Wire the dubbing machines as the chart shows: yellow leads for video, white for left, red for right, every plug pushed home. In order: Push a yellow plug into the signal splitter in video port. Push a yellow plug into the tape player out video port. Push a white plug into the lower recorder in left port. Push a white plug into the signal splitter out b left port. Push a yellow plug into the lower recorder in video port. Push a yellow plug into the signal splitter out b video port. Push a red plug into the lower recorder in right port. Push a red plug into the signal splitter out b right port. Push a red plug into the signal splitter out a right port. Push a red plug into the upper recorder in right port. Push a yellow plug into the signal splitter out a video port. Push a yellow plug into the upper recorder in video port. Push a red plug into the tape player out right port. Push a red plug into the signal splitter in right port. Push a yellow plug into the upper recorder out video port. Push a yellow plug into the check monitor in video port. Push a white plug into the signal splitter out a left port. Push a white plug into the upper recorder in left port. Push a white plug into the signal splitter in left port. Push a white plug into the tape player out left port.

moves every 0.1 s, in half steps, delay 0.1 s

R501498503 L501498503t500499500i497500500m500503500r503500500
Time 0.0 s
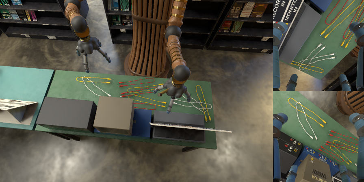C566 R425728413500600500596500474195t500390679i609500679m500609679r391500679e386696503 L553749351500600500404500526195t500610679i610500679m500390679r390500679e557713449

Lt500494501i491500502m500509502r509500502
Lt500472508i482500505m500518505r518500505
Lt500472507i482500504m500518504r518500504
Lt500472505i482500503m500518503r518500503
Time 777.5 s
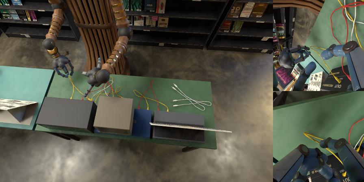C566 R353796419521590463545457421000t500517652i517500679m500476611r483500679e334736550 L412767396451577541581558488025t500522662i646500658m500477663r355500659e476728466

Rt500502499
R499502502
R499516497t500502499
R499528493t500502500
R498530495t500502500
R497526501t500502498
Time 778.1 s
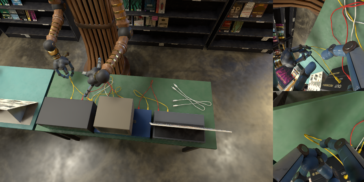C566 R353800418521590463545457421000t500516655i517500679m500476611r483500679e334736548 L412767396451577541581558488025t500522662i646500658m500477663r355500659e476728466

R498520504t500504495
R500514504t500504494
Rt500504495
R499500502t500503496
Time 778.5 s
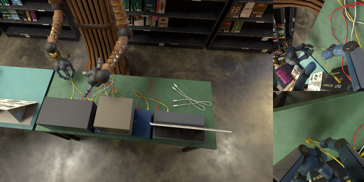C566 R353805418521590463545457421000t500516654i517500679m500476611r483500679e334736548 L412767396451577541581558488025t500522662i646500658m500477663r355500659e476728466

hold
hold
Ri491500497r509500498
Rt500502499i488500495r512500495
Ri488500494r512500494
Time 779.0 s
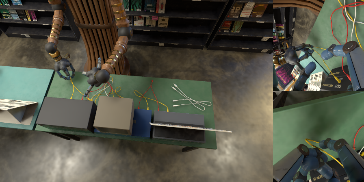C566 R353805418521590463545457421000t500517652i513500677m500476611r487500678e334736548 L412767396451577541581558488025t500522662i646500658m500477663r355500659e476728466

Rt500502499i488500494r512500493
Rt500502499
Rt500502500
Rt500502500
hold
Rt500504495
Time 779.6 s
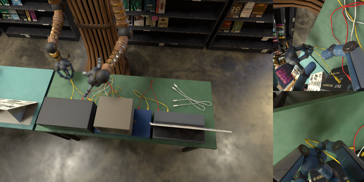C566 R353805418521590463545457421000t500515656i509500677m500476611r489500677e334736548 L412767396451577541581558488025t500522662i646500658m500477663r355500659e476728466

hold
Rt500504494
hold
R499496502
R497484501
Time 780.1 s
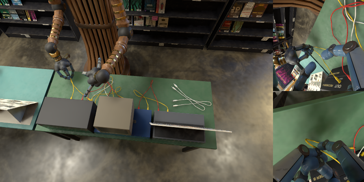C566 R353805418521590463545457421000t500517652i509500677m500476611r489500677e334736548 L412767396451577541581558488025t500522662i646500658m500477663r355500659e476728466

R495470502
R494460504502502501500t500502498
R494454504t500502499
R495450502
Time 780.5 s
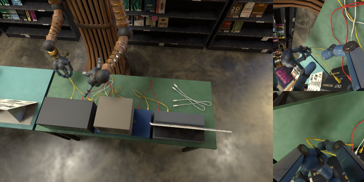C566 R352798418520591463544458421000t500517652i509500677m500476611r489500677e334736549 L412767396451577541581558488025t500522662i646500658m500477663r355500659e476728466

R496448500502502501500t500502500
R496448498t500502500
R498450499503502499500t500502500
R499450497503502499500t500503498
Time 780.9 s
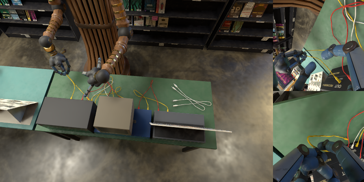C566 R351787418519591464543459420000t500516656i509500677m500476611r489500677e334736547 L412767396451577541581558488025t500522662i646500658m500477663r355500659e476728466

R500448496504502502500t500504495
R501448494505502503500
R502448492507502504500t500504494
R502448487507500504500
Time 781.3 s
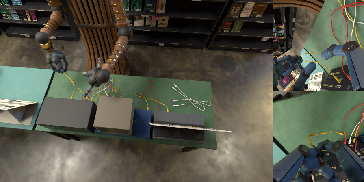C566 R351775416517592466542462418000t500517654i509500677m500476611r489500677e334737542 L412767396451577541581558488025t500522662i646500658m500477663r355500659e476728466

R501452485507500504500
R501456485505502503500
R502462487505502503500t500502498
R501470489t500502499
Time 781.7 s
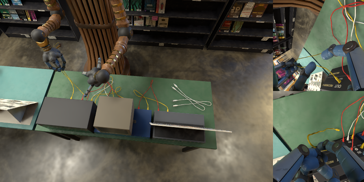C566 R351765413515594470542466416000t500517652i509500677m500476611r489500677e333739532 L412767396451577541581558488025t500522662i646500658m500477663r355500659e476728466

R502478492504500502500
R501488498t500502499
Rt500502499
R499498502t500502500
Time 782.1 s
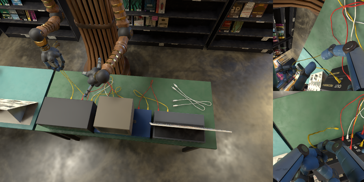C566 R351761412513595472542469415000t500517653i509500677m500476611r489500677e333740525 L412767396451577541581558488025t500522662i646500658m500477663r355500659e476728466

Rt500502500
R497500501498498499500t500502498 L497498505
R483508498497490496500t500504495 L489502526496502491500e510502512
R466518496496484496500t500504494 L479506550491504482500e517506524
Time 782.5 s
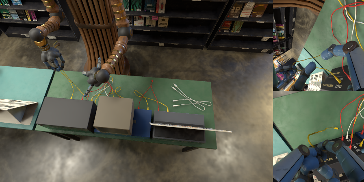C566 R351762411514595472544468416000t500515656i509500677m500476611r489500677e333740525 L412767397452578541581557487025t500522662i646500658m500477663r355500659e476728466

R453528492494478495500t500504495 L471514566487506478500e515510532
R446538487491472496500t500503496 L463522573486508475500e514508530
R446544482489470495500 L460530567487508473500e520500514
R450550479490472493500 L462534557487508471500e526490493
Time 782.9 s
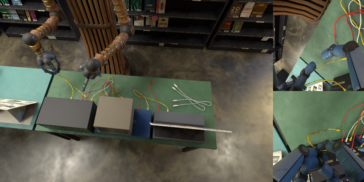C566 R341769408523593471557462427000t500517652i509500677m500476611r489500677e332740527 L406771411469589534589540479025t500522662i646500658m500477663r355500659e479731474

R455554473491472491500 L462540546487508471500e530480466
R460556469491472491500t500502499 L456544534487508473500e525470441
R466556470492474494500 L449556526487508476500e508466426
R472554475494478495500t500502499 L445568520488506479500e479478440
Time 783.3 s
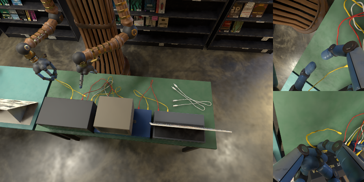C566 R332781402536589472569454444000t500517653i509500677m500476611r489500677e331740522 L397782419491596526594517470025t500522662i646500657m500477663r355500659e484727468

R477544479496482496500t500502499 L450568515490506484500
R480530481495486497500t500502500 L457564510491504487500
R491516491t500502500 L468552506493502492500
L476538504494502495500
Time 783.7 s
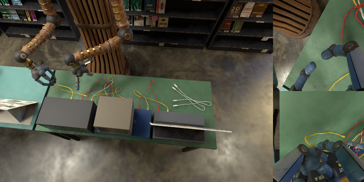C566 R328790397543586474574450455000t500516655i509500677m500476611r489500677e329740515 L387797421505598520594502466025t500522662i646500657m500477663r355500659e477724458

R503498504500500500500t500504495 L488520501
hold
Rt500504494
hold
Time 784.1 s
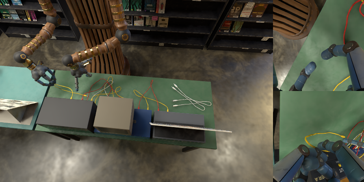C566 R328790397543586474574449455000t500517653i509500677m500476611r489500677e329740515 L385801421507598518594500465025t500522662i646500657m500477663r355500659e472725457

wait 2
R502498501
Rt500502499 L502498501
hold
Rt500502499
Rt500502499
Rt500502500
Rt500502500 L505508489
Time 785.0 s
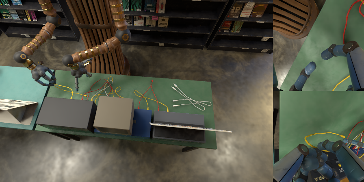C566 R328790397543586474574450455000t500516654i509500677m500475611r489500677e329740514 L385801421507598517594500465025t500522662i646500657m500477663r355500659e473725457

Rt500502498 L512524468
Rt500504495 L515536456
Rt500504494 L516538463
Rt500504495 L514536480
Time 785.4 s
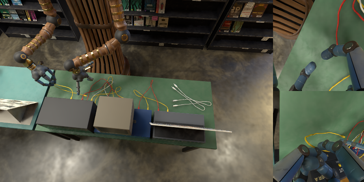C566 R328790397543586474574450455000t500516654i509500677m500476611r489500677e329740514 L387807414507598518594500465025t500522662i646500657m500477663r355500659e472723455

L508534497
L498524517
L490510538
L486502551
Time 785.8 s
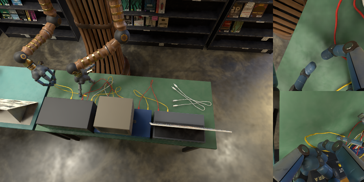C566 R328790397543586474574450455000t500517652i509500677m500476611r489500677e329740515 L388813414507598518594500465025t500522662i646500657m500477663r355500658e471724455

Rt500502498 L487502552r502500501
Rt500502499 L489502553
L489500553r502500501
Rt500502499 L488500555r503500502e500508513
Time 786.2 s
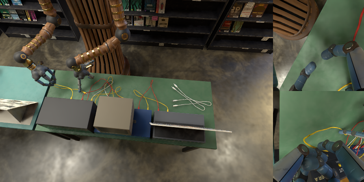C566 R328790397543586474574449455000t500517653i509500677m500476611r489500677e329740514 L385813425506598516594500466025t500522662i646500657m500477663r357500660e471727462

Rt500502500 L487500556
Rt500502500 L488500555r500499499
Rt500502498 L488500555r497499497
Rt500504495 L489500553r494498495
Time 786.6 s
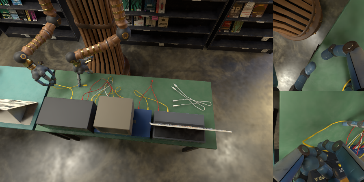C566 R328790397543586474574450455000t500515656i509500677m500476611r489500677e329740514 L382813437506599516594500466025t500522662i646500657m500477663r361501663e473729467

Rt500504494 L487502554r493498494
Rt500504495 L487502554r498499496
Rt500503496 L487500554r498499496
L491486536r495500493
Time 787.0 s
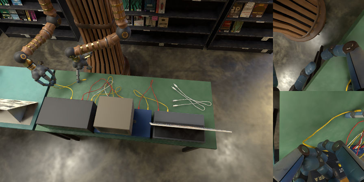C566 R328790397543586474574450455000t500517652i510500677m500476611r489500677e329740514 L379813448506598517594500466025t500522662i646500657m500477663r356500659e472731471

L500462509
L506440479r495501497
Rt500502499 L508430457r496501498
L507442459e492494485
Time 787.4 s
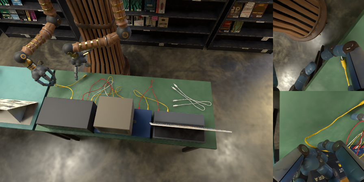C566 R328790397543586474574450455000t500517652i509500677m500476611r489500677e329740514 L379804448506598517594500466025t500522662i646500657m500477663r354500656e473731470

Rt500502499 L503472481
Rt500502499 L501494498
Rt500502500
Rt500502500
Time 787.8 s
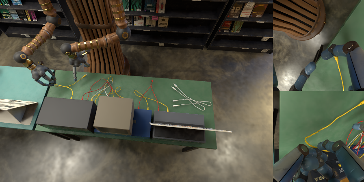C566 R328790397543586474574450455000t500516654i510500677m500475611r489500677e329740514 L379798444507598518594500465025t500522662i646500657m500477663r354500657e472730468

L502500501500494500500
Rt500504495 L503500499499484497500
L502500496499474497500
Rt500504494 L502500496496468498500
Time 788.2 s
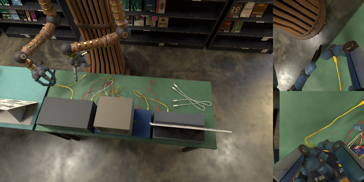C566 R328790397543586474574450455000t500516655i510500677m500476611r489500677e329740514 L379799443506598518596499473025t500522662i646500657m500477663r354500657e472730470

L501500498497466496500
L501500498497466496500
L502500496497464496500
L504500497497464496500
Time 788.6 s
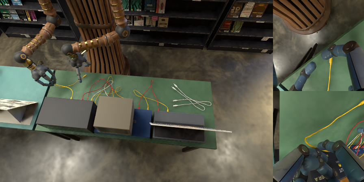C566 R328790397543586474574450455000t500517652i510500677m500476611r489500677e329740514 L379799442504598517600496500025t500522662i646500657m500477663r354500657e470733475

Rt500502498 L504500496497464496500
Rt500502499 L504500497496466498500
L504502497496466498500
Rt500502500 L504502497499466497500
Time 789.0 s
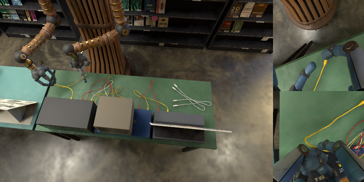C566 R328790397543586474574449455000t500517653i509500677m500476611r489500677e329740514 L380799441501599516596495527025t500522662i646500657m500477663r354500657e469735481

Rt500502500 L502500496499464497500
Rt500502500 L502500496497464496500e489508526
Rt500503498 L503500499497466496500
Rt500504495 L503500499497466496500
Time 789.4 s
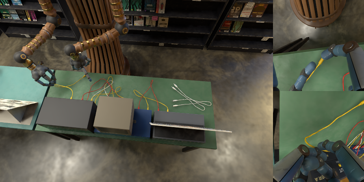C566 R328790397543586474574450455000t500515656i509500677m500476611r489500677e329740514 L380800440499599515585493553025t500522662i646500657m500477663r354500657e468736486

L504502497497466496500
Rt500504494 L504502497496464498500
L503500499496464498500
L503500499497466496500
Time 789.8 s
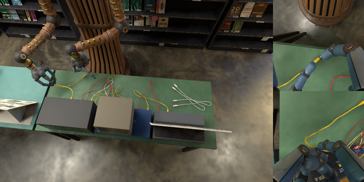C566 R328790397543586474574450455000t500517652i509500677m500476611r489500677e329740514 L381800439497599512567493574025t500522662i646500657m500477663r354500657e468737490

L503500499499466497500e489504517
Rt500502498 L504500497499464497500
Rt500502499 L502500496497466496500
L502502496497466496500
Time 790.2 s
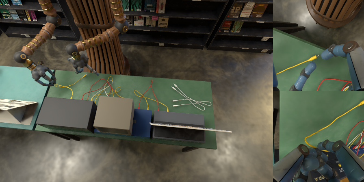C566 R328790397543586474574450455000t500517652i509500677m500476611r489500677e329740514 L381800438496599510544492590025t500522662i646500657m500477663r354500657e467737493

Rt500502499 L502502496496464498500
Rt500502499 L504500497496466498500
Rt500502500 L504500497497466496500
Rt500502500 L502500496499464497500
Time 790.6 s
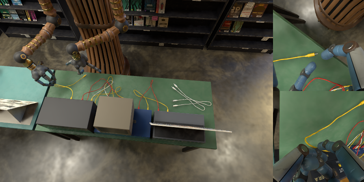C566 R328790397543586474574450455000t500516654i509500677m500475611r489500677e329740514 L381801437496600507518494598025t500522662i646500657m500477663r354500657e467738494

Rt500502498 L502500496499464497500e491504513
Rt500504495 L504500497496466498500
Rt500504494 L504500497496466498500
Rt500504495 L504502497497466496500
